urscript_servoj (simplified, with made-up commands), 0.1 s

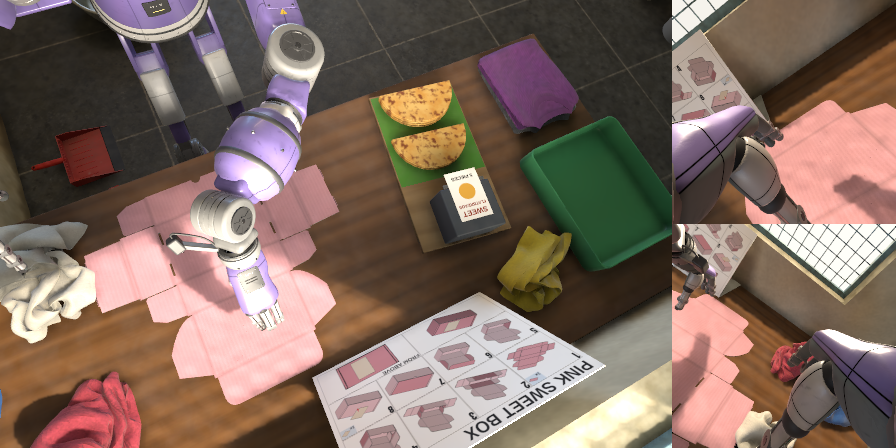R joints 86 61 -17 118 67 -106 34, 485 -314 277, 0 0 -100, 100 0 0, 72, tips 15 -12 123, 16 105 124, 6 44 74, -10 40 66. L joints 114 2 -79 51 52 -71 53, 696 -44 118, -4 -3 -100, -100 -1 4, 96, tips 15 12 123, 21 -106 124, 4 -106 125, -13 -107 122. Torso joints 373. Base. Camera 792 16 843, -21 19 -96, 42 90 8
right: servoj([1.5039, 1.0677, -0.2930, 2.0591, 1.1691, -1.8441, 0.5852])
right: rq_move(64)
right: set_thumb([0.015, -0.012, 0.123])
right: set_index([0.016, 0.105, 0.124])
right: set_middle([0.006, 0.044, 0.074])
right: set_ring([-0.010, 0.040, 0.066])
left: servoj([1.9813, 0.0287, -1.3747, 0.8945, 0.9020, -1.2312, 0.9319])
left: rq_move(0)
left: set_thumb([0.015, 0.012, 0.123])
left: set_index([0.021, -0.106, 0.124])
left: set_middle([0.004, -0.106, 0.125])
left: set_ring([-0.013, -0.107, 0.122])
set_torso([0.373])
set_base([0.000, 0.000, 0.0000])

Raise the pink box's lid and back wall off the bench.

right: servoj([1.5026, 1.0681, -0.2919, 2.0589, 1.1701, -1.8432, 0.5853])
right: rq_move(65)
right: set_index([0.015, 0.106, 0.124])
right: set_middle([0.006, 0.043, 0.075])
right: set_ring([-0.010, 0.039, 0.067])
left: servoj([1.9660, 0.0002, -1.3950, 0.8340, 0.8619, -1.1818, 0.9185])
set_base([0.000, 0.000, -0.0001])
